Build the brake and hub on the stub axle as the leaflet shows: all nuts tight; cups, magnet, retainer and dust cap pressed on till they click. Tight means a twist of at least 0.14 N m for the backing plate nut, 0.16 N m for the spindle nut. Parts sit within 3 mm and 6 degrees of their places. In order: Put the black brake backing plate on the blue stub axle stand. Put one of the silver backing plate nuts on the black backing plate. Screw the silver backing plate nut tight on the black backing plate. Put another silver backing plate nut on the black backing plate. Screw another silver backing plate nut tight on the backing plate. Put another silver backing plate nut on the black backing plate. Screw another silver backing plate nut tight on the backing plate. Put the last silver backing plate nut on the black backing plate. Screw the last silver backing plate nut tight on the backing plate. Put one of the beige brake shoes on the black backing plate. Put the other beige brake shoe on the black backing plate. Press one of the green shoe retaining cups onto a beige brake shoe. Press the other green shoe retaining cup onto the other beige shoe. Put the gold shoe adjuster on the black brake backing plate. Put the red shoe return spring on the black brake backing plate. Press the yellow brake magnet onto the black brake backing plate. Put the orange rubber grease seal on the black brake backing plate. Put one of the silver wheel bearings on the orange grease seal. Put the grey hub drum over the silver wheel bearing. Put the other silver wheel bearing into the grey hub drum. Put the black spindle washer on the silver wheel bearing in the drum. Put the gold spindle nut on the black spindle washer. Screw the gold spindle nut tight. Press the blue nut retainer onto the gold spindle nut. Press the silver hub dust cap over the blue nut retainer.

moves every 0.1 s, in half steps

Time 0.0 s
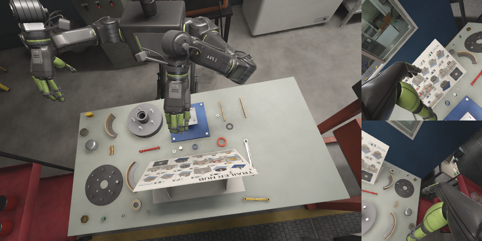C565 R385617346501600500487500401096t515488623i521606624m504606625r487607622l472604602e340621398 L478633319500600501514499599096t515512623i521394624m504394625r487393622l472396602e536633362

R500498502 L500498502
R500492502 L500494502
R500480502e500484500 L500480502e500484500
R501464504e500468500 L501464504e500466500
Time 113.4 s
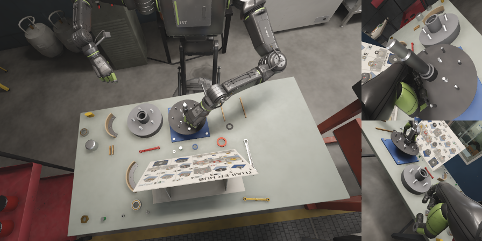C565 R391681398500600500557500418014t517526606i517568608m506544574r490540566l479539560e368624490 L490705345500600503593499536002t520466606i518442607m506456569r490459562l479460556e579664389

L500498498500536502500t499500499i500501499m500500501r500500501l500500501
L502498496498492502500t499502500i500497500m500500502e499512506
L504498496498446502500t499503500i500496500e504534522
L506498497500414502500
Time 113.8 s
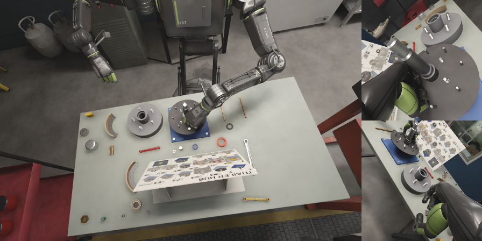C565 R391681398500600500557500418014t517526606i517568608m506544574r490540566l479539560e368624490 L491705344499600503586500551006t520469606i519439607m506457571r490459563l478460557e578665389

L506498501500402502500
L505498506498398500500
L503498508498400500500
L503498508498414500500t499499500i500501500m500500503r500500503l501501502
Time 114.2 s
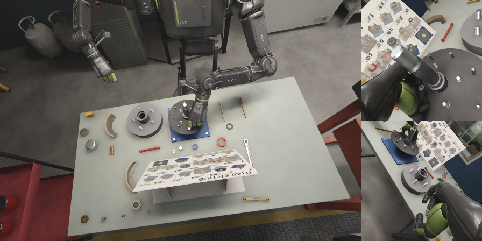C565 R391681398500600500557500418014t517526606i517568608m506544574r490540566l479539560e368624490 L491705344497600501530500595006t519469606i519439607m506457571r490459563l478460557e573672392

L502498504498450500500t499489496i501508497m500500501r500500501l501501501
L502500500500498500500t501482491i503515492m500500498r499500498l500500498
L502500500502552498500t499500500i499500500m500500501r500500501l500500501
L500502500502590498500t500495498i501505498m500500501r499500500l500500501
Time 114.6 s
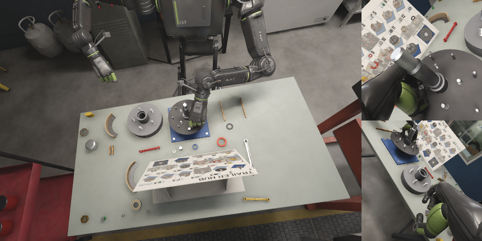C565 R391681398500600500557500418014t517526606i517568608m506544574r490540566l479539560e368624490 L491705345498600502541500591002t519466605i518441607m506457572r490460564l479461558e572673393

L498502500500604498500t500490495i502509495m500500498r500499498l500500499
L500500498500604500500t500488495i502511495r500500497l501500497
L498498500500600500500m500500497r500500497e514452475
L498500500500588502500t499492497i502507497l500500499
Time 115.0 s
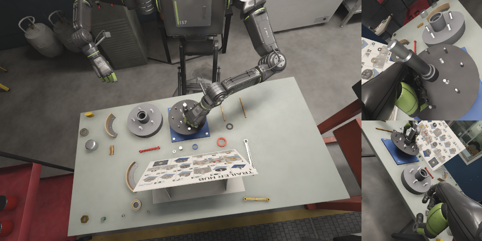C565 R391681398500600500557500418014t517526606i517568608m506544574r490540566l479539560e368624490 L490705345500600502591499541002t521466606i518442607m506457569r490459561l479461556e579664389

L500500498500552502500t499498499i501502499m500500501r500500501l500500501
L502498496500516502500t499502500i500497500
Lt499504501i499495500l500500501
Lm500500501
